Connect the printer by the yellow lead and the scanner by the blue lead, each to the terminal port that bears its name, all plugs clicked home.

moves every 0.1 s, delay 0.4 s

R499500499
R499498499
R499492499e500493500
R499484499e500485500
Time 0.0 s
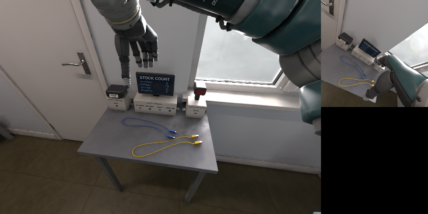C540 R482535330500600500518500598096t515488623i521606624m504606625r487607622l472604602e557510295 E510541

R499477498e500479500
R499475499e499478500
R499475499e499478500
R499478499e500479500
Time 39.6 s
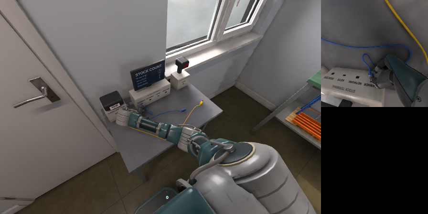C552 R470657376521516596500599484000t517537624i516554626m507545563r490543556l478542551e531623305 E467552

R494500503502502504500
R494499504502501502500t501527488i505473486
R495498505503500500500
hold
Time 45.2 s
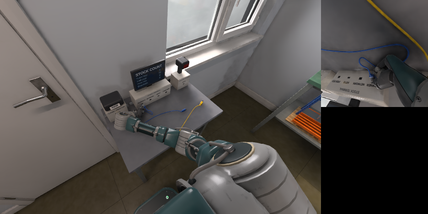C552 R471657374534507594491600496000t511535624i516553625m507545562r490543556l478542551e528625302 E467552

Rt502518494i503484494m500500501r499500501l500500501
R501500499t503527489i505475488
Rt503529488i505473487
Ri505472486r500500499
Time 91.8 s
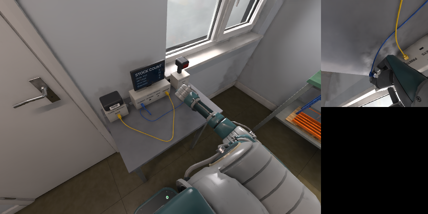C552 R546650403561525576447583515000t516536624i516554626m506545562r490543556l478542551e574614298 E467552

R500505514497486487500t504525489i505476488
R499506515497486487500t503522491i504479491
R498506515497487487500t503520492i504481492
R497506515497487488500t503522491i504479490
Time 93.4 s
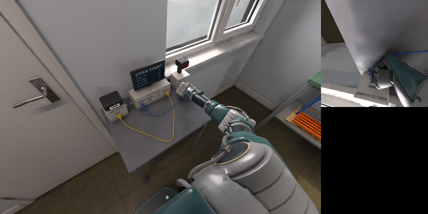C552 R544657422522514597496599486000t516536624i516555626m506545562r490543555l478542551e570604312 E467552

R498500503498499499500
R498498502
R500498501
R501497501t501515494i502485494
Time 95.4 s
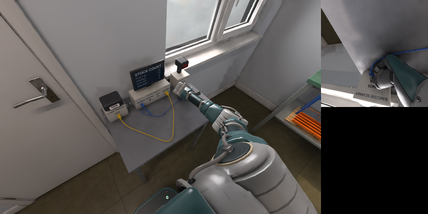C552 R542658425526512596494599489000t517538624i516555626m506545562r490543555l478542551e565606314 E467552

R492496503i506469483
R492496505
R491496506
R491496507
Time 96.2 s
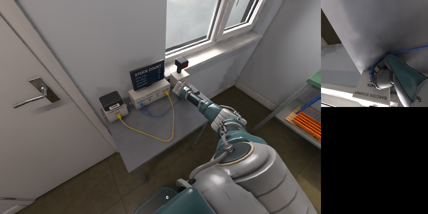C552 R541658426526512596494599489000t518538624i517555626m506545562r490543555l478542551e563606315 E467552

R499498499e501503498
hold
hold
Rt501527488i506470484
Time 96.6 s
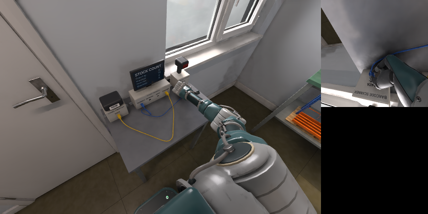C552 R541658426526513596494599489000t518538624i517555626m506545562r490543555l478542551e563606315 E467552

Rt500514495i502485494
Rt501500500i501500500
Rt500499500i500501500
Rt500498500i500501500
Rt500498500i500501500
Rt500497500i500502500
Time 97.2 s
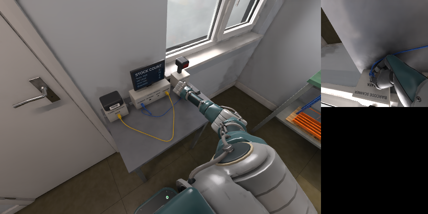C552 R542657426526512596494599489000t517537624i516555626m506545562r490543555l478542551e564607314 E467552

Rt499493500i499509499m500500502r500499502l500500502
Rt498494500i499508499m500498507r500498506l501498505
Rt498497500i499505499m500497507r500499504l501496505
Rm500500505r500498506l501498505
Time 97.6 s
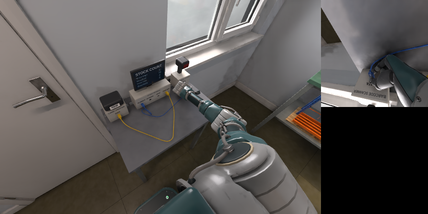C552 R541657426525512596494599489002t518534624i516558626m506545562r490543555l478542551e564607314 E467552

R497498490m500501504r500499505l500500503
R492495477m500501505r500499505l500500503
R491489466m500499503r500500502
R493482463t500498500i500501500m500500502r500500501
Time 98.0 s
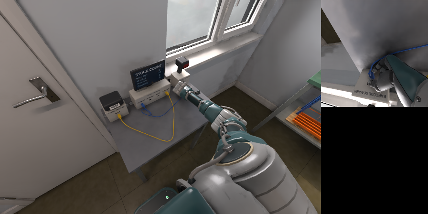C552 R541657426525512596494599489011t516529624i515565625m506543569r490541560l479539556e564607314 E467552

R496472464t500493500i500506500
R500463467t500496500i500503500
R507458469t500495500i500505500
R514457471t500496500i500505500
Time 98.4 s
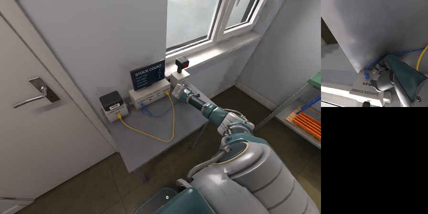C552 R538654416525512596493599489011t516529624i515565625m506543574r490540566l478539559e570607310 E467552

R515463476t500494500i500506500e528473492
R511474483t500490500i500510500
R506486490t500487500i500512500
hold
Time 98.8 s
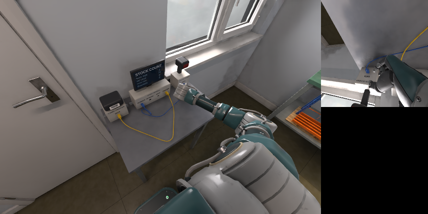C552 R540639402525512596493599489019t515523624i515570625m506544574r490540566l478539559e582600306 E467552

hold
R500498499
hold
hold
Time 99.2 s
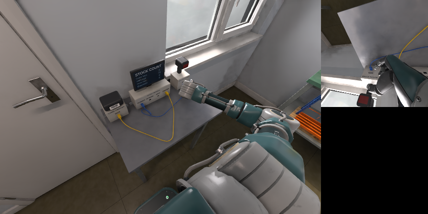C552 R544630396525512596493599489037t515511624i515583625m506544574r490540566l478539559e591591303 E467552

hold
hold
hold
hold
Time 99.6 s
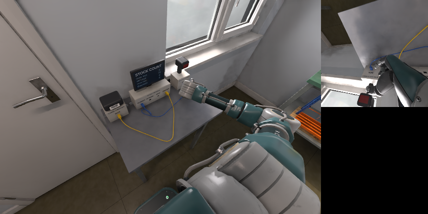C552 R544630396525512596493599489042t515508624i515585625m506544574r490540566l478539559e592591303 E467552

hold
hold
hold
hold
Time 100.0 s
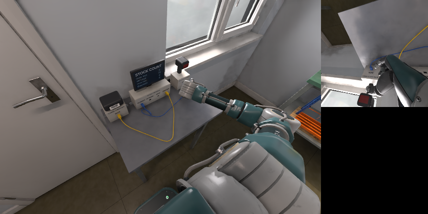C552 R544630396525512596494599489042t515508624i515585625m506544574r490540566l478539559e592591303 E467552

hold
hold
hold
hold
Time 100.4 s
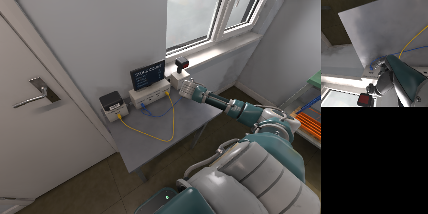C552 R544630396525512596494599489042t515508624i515585625m506544574r490540566l478539559e592591303 E467552

done
